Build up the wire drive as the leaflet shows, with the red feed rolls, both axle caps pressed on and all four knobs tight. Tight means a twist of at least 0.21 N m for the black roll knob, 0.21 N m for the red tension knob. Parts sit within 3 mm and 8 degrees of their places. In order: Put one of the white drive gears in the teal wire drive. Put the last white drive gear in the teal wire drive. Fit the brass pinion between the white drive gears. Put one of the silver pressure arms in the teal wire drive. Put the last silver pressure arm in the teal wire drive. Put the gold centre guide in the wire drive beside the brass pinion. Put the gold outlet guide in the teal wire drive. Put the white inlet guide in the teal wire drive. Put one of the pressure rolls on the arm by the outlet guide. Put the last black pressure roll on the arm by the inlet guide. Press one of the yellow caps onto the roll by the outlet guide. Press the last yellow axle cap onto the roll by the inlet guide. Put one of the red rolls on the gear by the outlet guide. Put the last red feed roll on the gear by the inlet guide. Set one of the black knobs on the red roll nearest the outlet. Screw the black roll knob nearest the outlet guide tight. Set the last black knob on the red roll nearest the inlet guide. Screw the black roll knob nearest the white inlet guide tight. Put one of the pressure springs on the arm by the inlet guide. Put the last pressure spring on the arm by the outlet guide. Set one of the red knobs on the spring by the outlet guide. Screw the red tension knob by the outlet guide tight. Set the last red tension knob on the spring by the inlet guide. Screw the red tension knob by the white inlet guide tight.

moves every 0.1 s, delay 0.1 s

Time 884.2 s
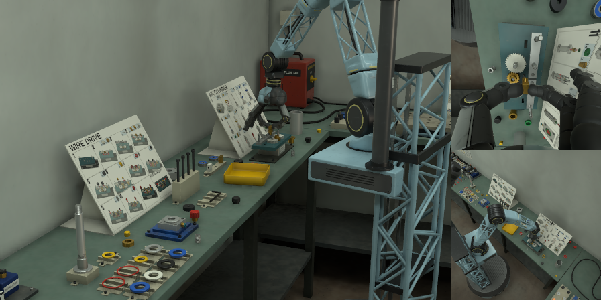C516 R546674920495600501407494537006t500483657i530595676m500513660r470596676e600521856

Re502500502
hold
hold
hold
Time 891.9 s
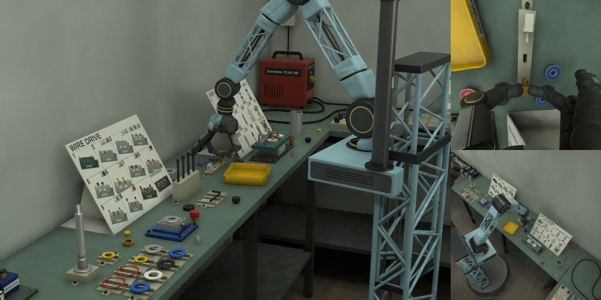C516 R494688878489599505408488537006t500483657i530600674m500513659r470600674e570529849

R500458500e527484491
R502448501i500497501r500497501e531481483
R509445501499500500500e534479479
R519449504i500496501e537480479
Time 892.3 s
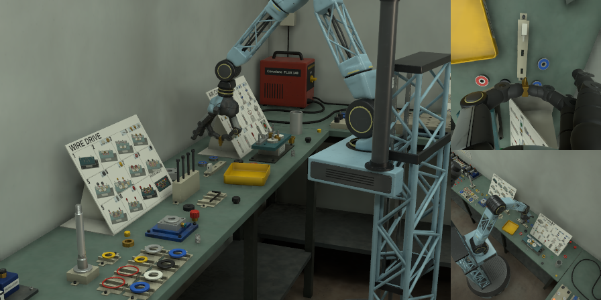C516 R496668879489599505408488537006t500483657i530597675m500513659r470595676e583521842

R537469508
R553489513
R558499520
R556500528
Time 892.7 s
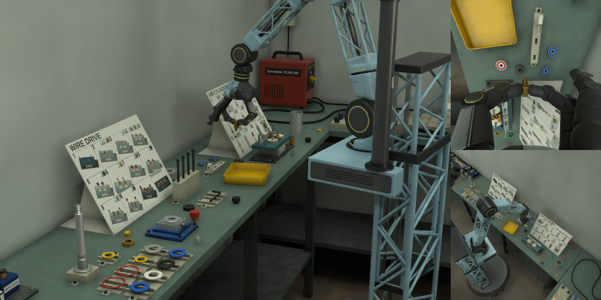C516 R513659883488599505408487537006t500483657i530594676m500513659r470595676e595516836

R550500536
R546500542
R545500545
R542500546
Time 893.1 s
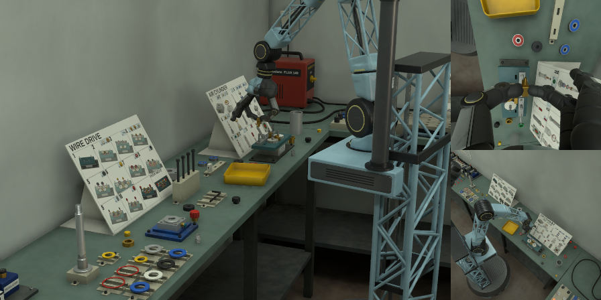C516 R537659902488599504408488537006t500483657i530594676m500513659r470595676e606514837

R529500551
R516502556
R511513555
R512523549
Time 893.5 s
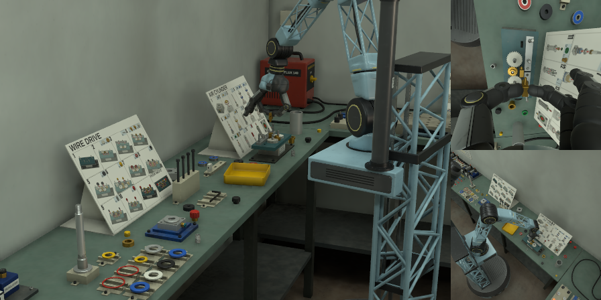C516 R547662925488599503408488537006t500483657i530594676m500513659r470595676e606518850

R515529536
R517529522
R512523510
R504516503
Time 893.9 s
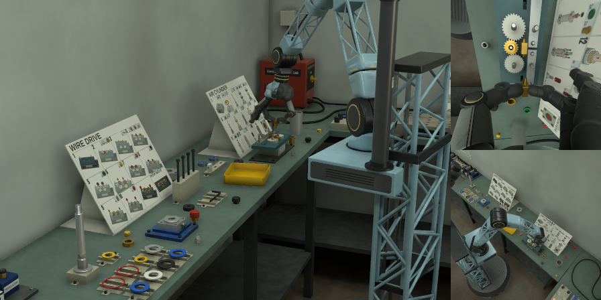C516 R553673936489599503408488537006t500483657i530594676m500513659r470595676e605524863

R499508500
hold
R500500499
hold
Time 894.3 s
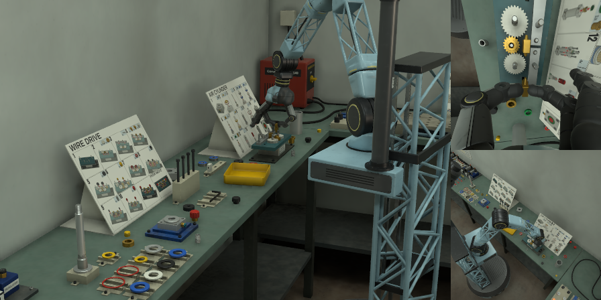C516 R553676937489599504408488537006t500483657i530594676m500513659r470595676e604525865

hold
R500499500
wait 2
R499504500502500497500
R499507499503500495500
R499508499502500496500
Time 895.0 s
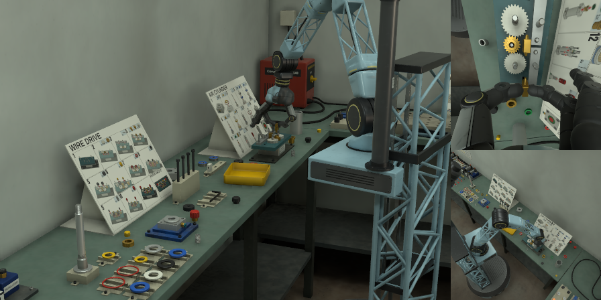C516 R553677937491599506407490537006t500483657i530594676m500513659r470595676e601525864

R500506500
R501503501
R500501500
hold
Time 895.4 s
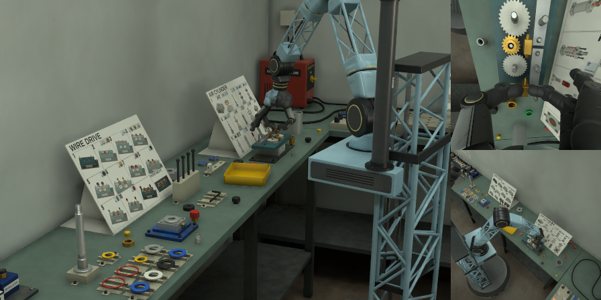C516 R553679937494600507407492537006t500483657i530594676m500513659r470595676e600526865

hold
R500502500
R500504500t500506497m500491496
R500504500t500502499m500497499
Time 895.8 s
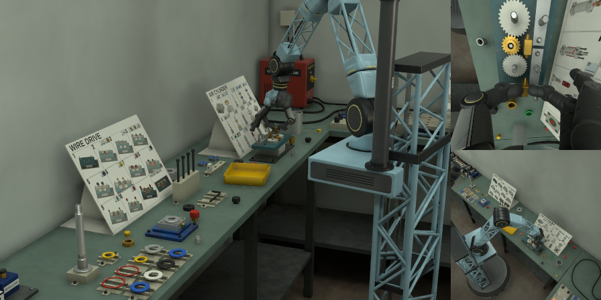C516 R553679937494600507407491537006t500483657i530594676m500513659r470595676e600526865

Rt500499500m500499500
Rm500500499
Rm500501499
Rt500499499
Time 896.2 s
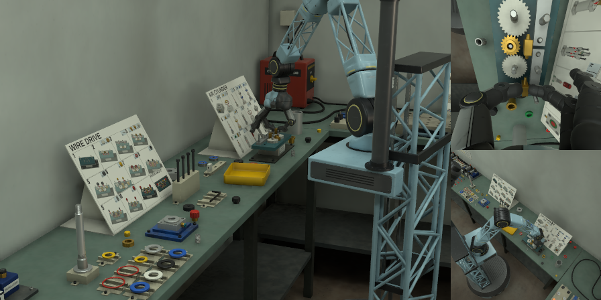C516 R553681937494600507407492537009t500482658i530594676m500514660r470595676e599526866

Rt500498500i500502499m500502500r500502499
Rt500498500m500502500
R500498500t500498500
R500493500t500499500i500510495r500510495
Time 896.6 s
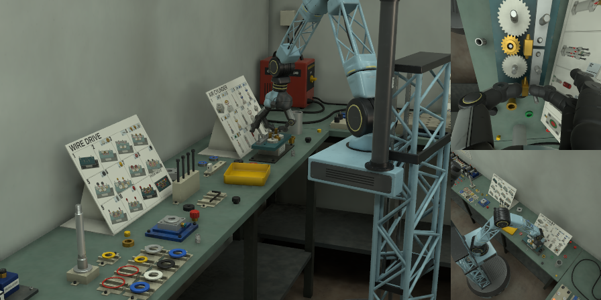C516 R553680937494600507407492537013t500480657i530595675m500517659r470596675e599526865

R499487498500499500500t500499500i500519490m500502500r500516491
R493479490500494500500t500496501i500518490m500505501r500517490
R485471482500488499500t500493501i500518488m500508501r500516489
R479464474499483499500i500512491r500513491
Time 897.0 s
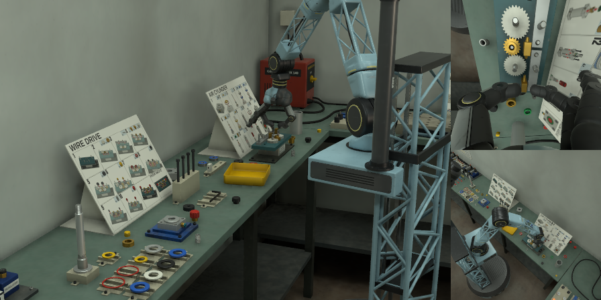C516 R551675935493600507406491533016t500479657i530611667m500519660r470610668e601524862

R473462468499480499500t500495500i500509493r500510492
R470465464499478499500r500506495
R466472459499477498500i500502498
R464482456499477498500
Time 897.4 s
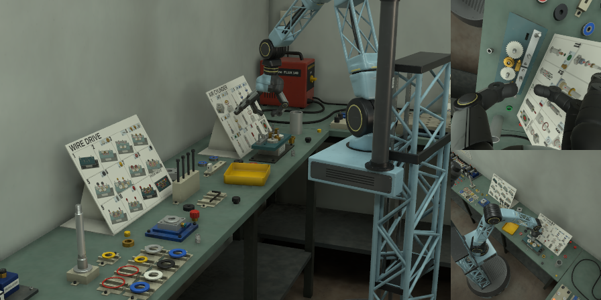C516 R539658919493600504400493500029t500473657i530624658m500525660r470624658e604517846

R462491454498478499500
R461496454498478499500i500503497
R461499454499478498500
R461500453499478499500e489502500
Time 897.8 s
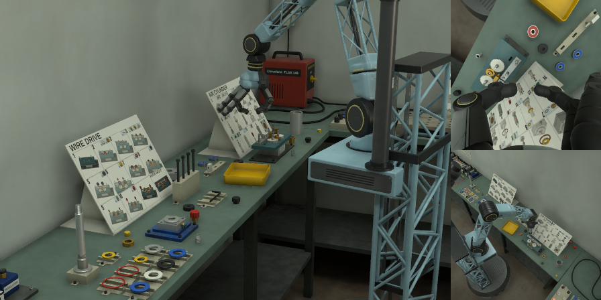C516 R522654899495600501406496466030t500472658i530622660m500525660r470624657e600516842

R461501453499479499500e488503501
R463504454500479499500e484504503
R462510454500478499500e480507505
R464519457500477499500
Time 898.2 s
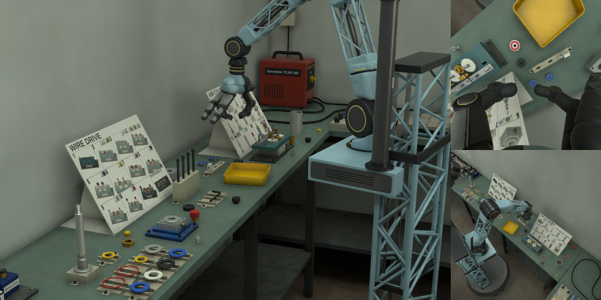C516 R505655878497600500422498437030t500472658i530622659m500525660r470624657e593518843

R466528460500477499500
R469535463500478500500
R473538467500479500500
R478535473500482500500
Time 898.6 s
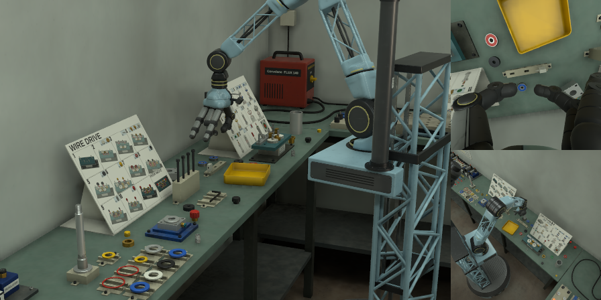C516 R492666863499600500445500417030t500472658i530622659m500525660r470624657e582524848

R483530480500487500500
R491522489500493500500
R498515496
R500507500500500501500
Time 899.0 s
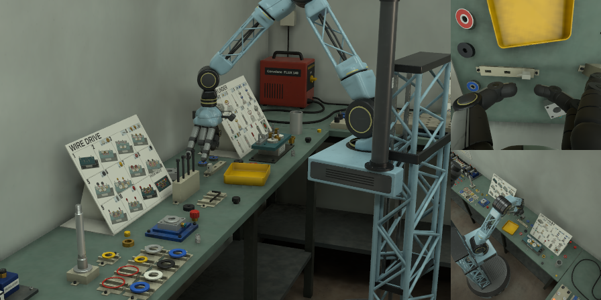C516 R485680854501600500463500407030t500472658i530622659m500525660r470624657e568532852

R500502500
hold
hold
hold
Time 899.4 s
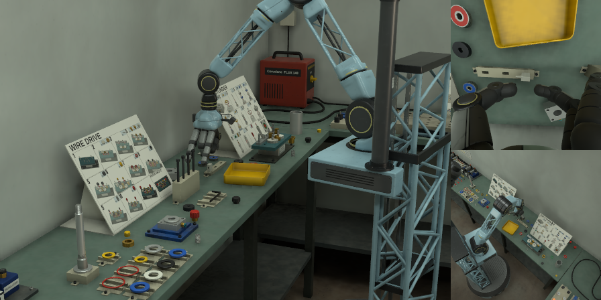C516 R485681854500600500463500407030t500472658i530622659m500525660r470624657e568532853

R500504500
R500508500
R500513501
R500516501
R500516500
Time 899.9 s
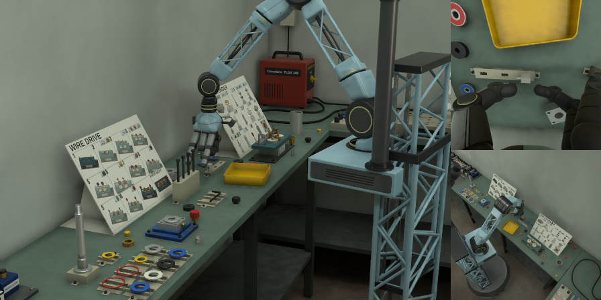C516 R485685854500600500463500407030t500472658i530622659m500525660r470624657e566533854

R501514500
R500512500
R500509500
hold
